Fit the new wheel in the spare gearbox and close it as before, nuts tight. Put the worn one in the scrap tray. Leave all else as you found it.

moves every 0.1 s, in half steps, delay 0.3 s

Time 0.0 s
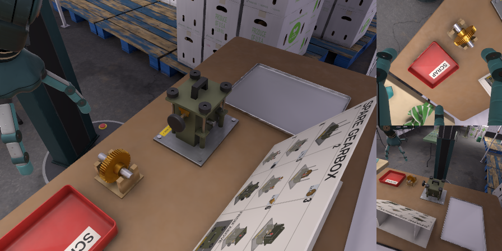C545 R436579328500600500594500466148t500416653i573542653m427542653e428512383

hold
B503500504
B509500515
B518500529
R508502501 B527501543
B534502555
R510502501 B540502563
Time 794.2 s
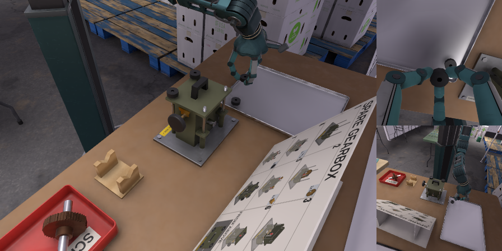C545 R545613424500600500423500436024t500479651i518510652m483510651e475547448

R465444437500504502500i472484481m526487484
R463452437500504500500m526487484
R463466439m526487484
R466480445500502502500m526487484
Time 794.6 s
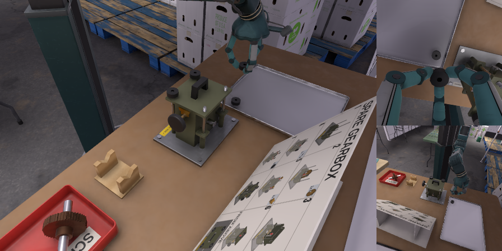C545 R539598413500600500421500439024t500480651i518510652m483510651e474547443

R470492448m526487484
R470500452m526487484
R470502452m526487484
R477502464m526487484
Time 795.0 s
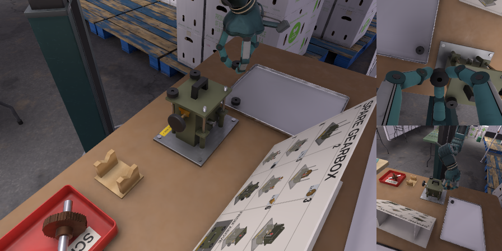C545 R531592400500600500419500441024t500480651i518510652m483510651e473545437

R489500483m526487484
Rm526487484
Rm526487484
R502500502t500519490m526488484
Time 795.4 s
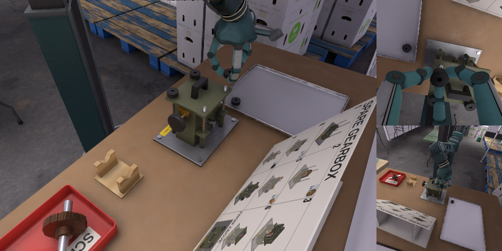C545 R526592391500600500419500441024t500480651i518510652m483510651e472543433

Rm526488484
R500502500m526488484
R498514502500496500500t500520490i471483480m527487483
R496526504500492500500m527487483
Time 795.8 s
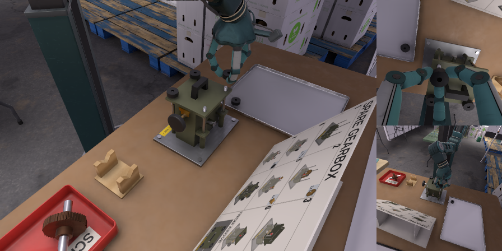C545 R526592391500600500420500441024t500479651i518510652m483510651e472543433

R496528504m527487483
R496522502m527487483
R498512500m527488483
Rm527488483
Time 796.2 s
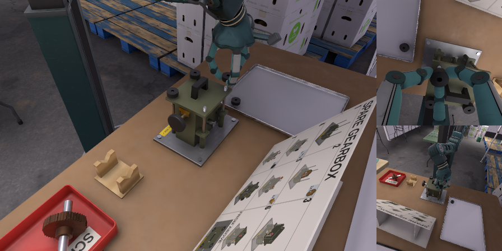C545 R526596391500600500422500438024t500480651i518510652m483510651e472544433

Rm527488483
Rm527488483
Rm527488483
R500506500m527488483
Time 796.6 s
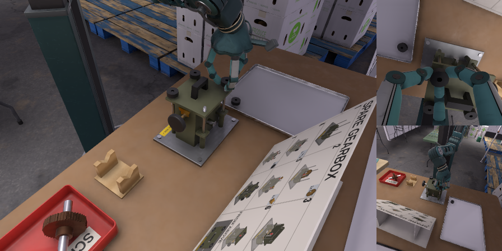C545 R525598391500600500422500438024t500480651i518510652m483510651e472544433

R498510502m527488483
R498512502m527488483
R498512502m527488484
Rm527489483
Rm527489484
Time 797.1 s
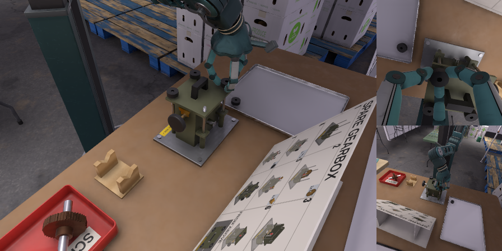C545 R525599391500600500422500438024t500480651i518510652m483510651e471544433

Rm527489484
R498500502t501519490m527489484
R498500502500502500500t501519490m527489484
R500502502500514500500m527489484
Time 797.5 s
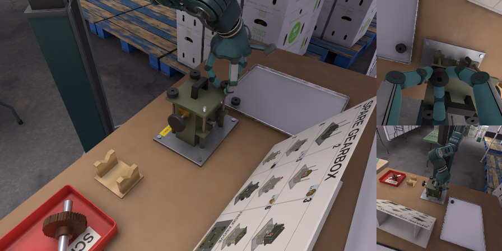C545 R525601391500600500422500438024t500480651i518510652m483510651e471544434

R502504500502530500500m527489484
R502504500502546500500t501520490m527489483
R500504500500556500500t501520490i471483479m528489483
R500504500500560500500t501520490i470483479m528488483
R500504500500560500500t501520490m528489483
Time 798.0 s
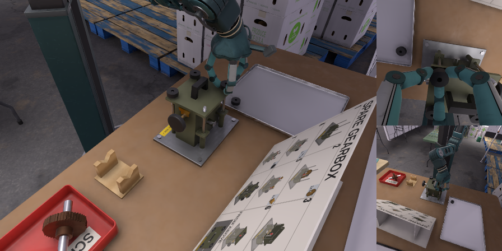C545 R525601391500600500413500451024t500479651i518510652m483510651e470546436

R500504500500560500500t501520490m528488483
R500504500500560500500t501520490m528489483
R500504500500560500500t501520490m528489483
R498504500500560500500t501520490m528489483
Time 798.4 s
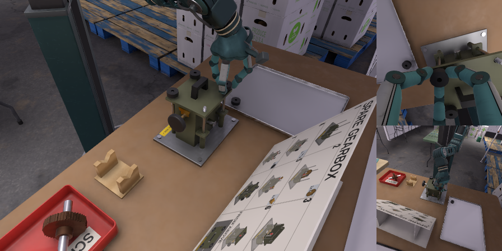C545 R525601391500600500400500493024t500479651i518510651m483510651e466549442

R498504500500560500500t501520490m528489483
R498504500498556500500t501520490m528489483
R498502500498536500500t501520490m528489483
Rt501520490m528489483
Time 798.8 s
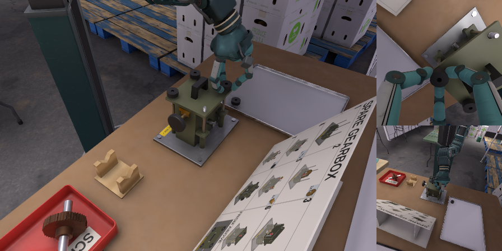C545 R525601391500600500407500538024t500479651i518510651m483510651e465550447

Rt501520490m528489483
Rt501520490m528489483
Rt501515493i477486485m522491488
Rt500505498i491495496m508497497
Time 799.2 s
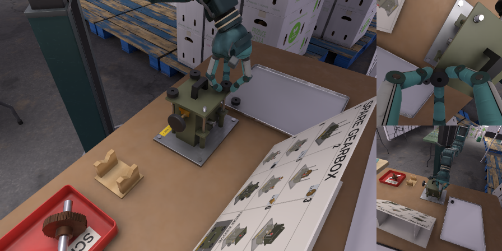C545 R525601391500600499417501556024t500479651i518510652m483510651e464551448

Rt500499500i500500501m499500500
R500504500t500499500i501500500
R500504500t500499500i501501500m499501500
Rt500498500i501501500m499501500
Rt500494500i505503500m494503500
Rt500491500i508504500m492505500
Rt500494500i506504500
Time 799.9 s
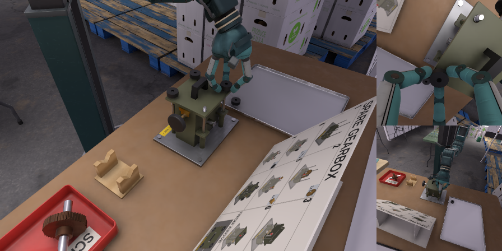C545 R525601391500600500417500556029t500477652i520511652m481511652e464551448

hold
R500498500500498500500
R500498498500486500500t500500501m500500501
R500496496500472500500
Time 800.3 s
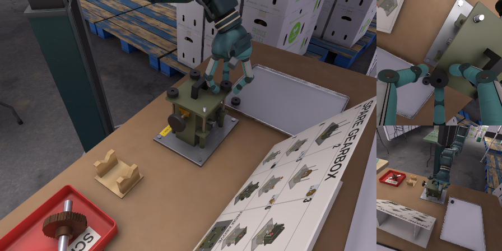C545 R525601391500600500417500556045t500469652i526515652m474515652e464551448

R500498496500450500500
R500500498500428500500
R500500500502420500500
R500500500500420500500
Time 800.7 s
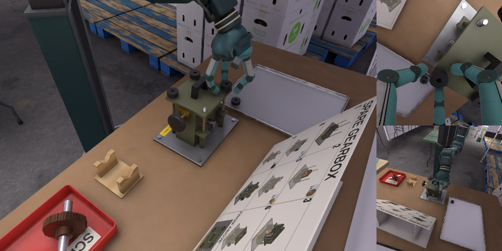C545 R525601391500600500410500543046t500469653i527516652m473516653e465550446

R500500498500422500500
R500500498500426500500
R502500500500430500500
R500500500502438500500
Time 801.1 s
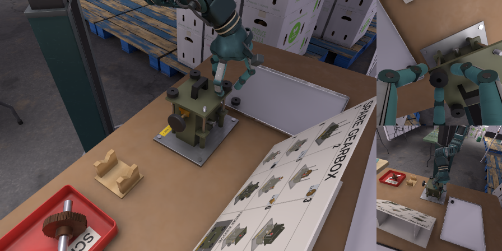C545 R525601391500600499401500484046t500469653i527516652m473516653e467547439

R500498498502464500500
R500498498500488500500
hold
hold
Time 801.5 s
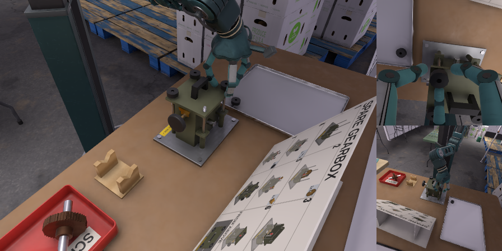C545 R525601391500600500421500439046t500469653i527516652m473516653e471544433

Rt500504500i498499500m503498500
Rt500509500i493496500m508495500
Rt500512500i490494500m511494500
Rt500506500i491495500m505497500
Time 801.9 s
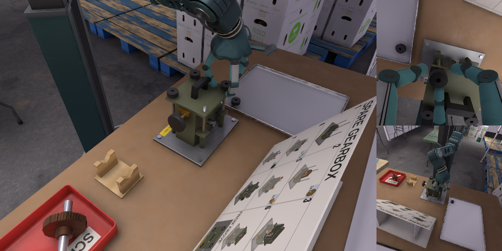C545 R525601391500600500422500438045t500469653i527516652m473516653e472544433

Rt500501500i495497500m505497500
Rt500507497i495497497m507496496
Rt500516493i484491491m519489490
Rt500520490i480488487m523487486
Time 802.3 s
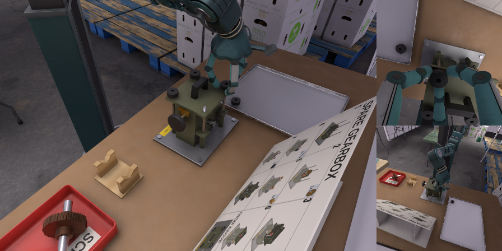C545 R525601391500600500422500438028t500477653i519511653m481511654e472544433

R500500500500502500500t500520491i480488488
R498500500500516500500t500519491i480488488m523486486
R498500500500532500500t500519491i479488488
R498500500500552500500m524486485
R498500500500568500500t500522489i476486485m527484482
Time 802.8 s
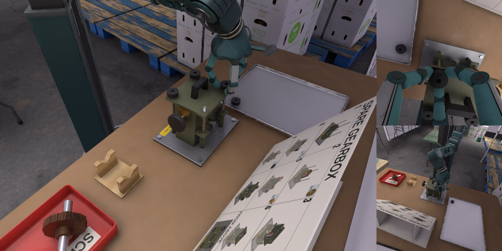C545 R526601391500600500420500439024t500479652i517510651m482510652e471544433

R498500500500574500500t500525487i474485482m530482479
R498500502498574500500t500527485i471483479m532481476
R498500502498574500500m532481476
R500500502500574500500m532481476
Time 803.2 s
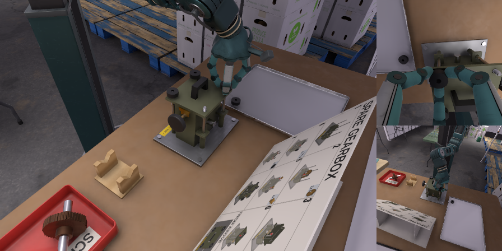C545 R525601391500600500403500478024t500479652i517510651m482510652e467548440

R500498502500574500500m532481476
R500498502498570500500
R500498502498542500500
Rt500524487i474485482m530482479
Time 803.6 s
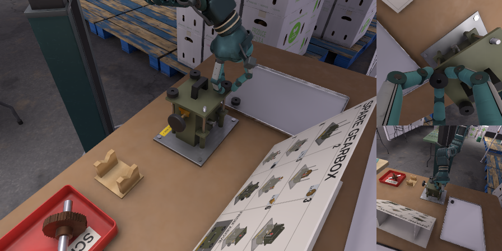C545 R525601391500600501406500534023t500480652i517510651m482510652e465550446

R502498502500502500500t500521489i476487485m527484482
Rt500519491i479488488m524485485
Rt500520490i478488487m526484484
Rt500516493i482490490m521487488
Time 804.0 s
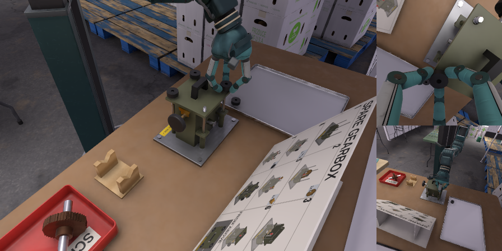C545 R525601391500600500418500557024t500480652i517510651m482510652e465551448

Rt500506498i493496497m508495497
Rt500499500i500500499m499500500
Rt500499500i501500500
Rt500498499i501501499m499501499
Rt500498499m498501499
R498500500t500495500i504502500m495503500
Rt500492500i508505500m493504500
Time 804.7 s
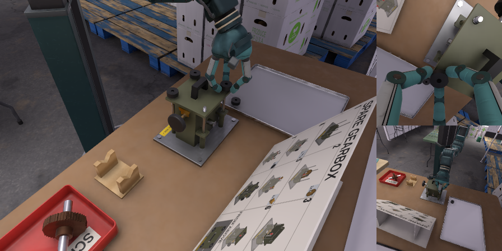C545 R525601391500600500418500557028t500478653i519511652m480511653e465551448

hold
Rt500496500i504503500
R500500500500498500500
R500500500500486500500
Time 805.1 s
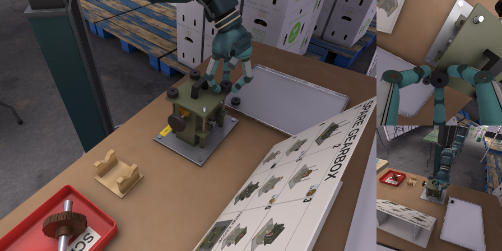C545 R525601391500600500418500557041t500471652i525514652m475514652e465551448

R500498500500470500500
R500498500500448500500
R500500500500430500500
R500502500500422500500
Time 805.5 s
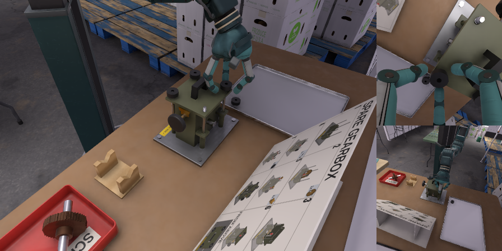C545 R525601391500600500413500550046t500469652i527516652m473516652e465551447

R500500500500420500500
R500500500500422500500
R500500498500424500500
R500500500500430500500
